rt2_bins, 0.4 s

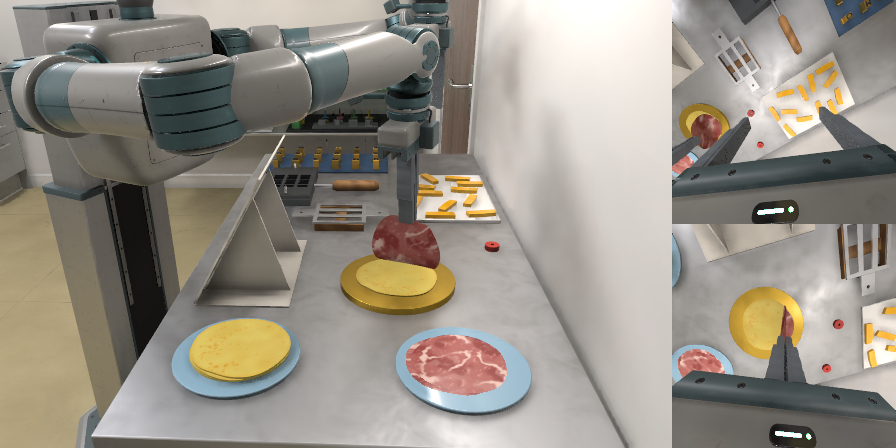R 617 -24 113, 0 7 -100, 0 100 7, 2. L 543 262 221, 0 0 -100, 0 100 0, 128. Camera 913 -831 478, -43 81 -41, 89 46 -2

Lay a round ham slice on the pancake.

0 128 113 114 139 128 128 247 128 128 128 128 128 128 0
